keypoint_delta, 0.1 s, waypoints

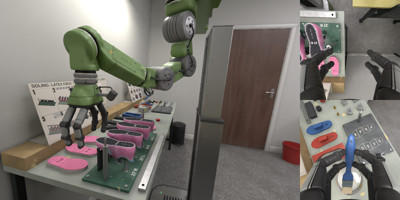R 9 231 1575, 32 87 38, 79 -2 -62, 17, tips 19 -16 146, 18 17 146, -18 12 146, -18 -18 145. L -174 183 382, 0 100 0, -24 0 -97, 84, tips 18 50 146, 18 -50 146, -18 -51 146, -18 50 146. Base. Camera 1219, 1 18 98, 100 -5 0

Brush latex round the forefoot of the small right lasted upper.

R500522499511499492488500509t500527485i500461477m500462475r500537480 L500499500500501496502499505t500500500i500499500m500500500r500501500 B500500500
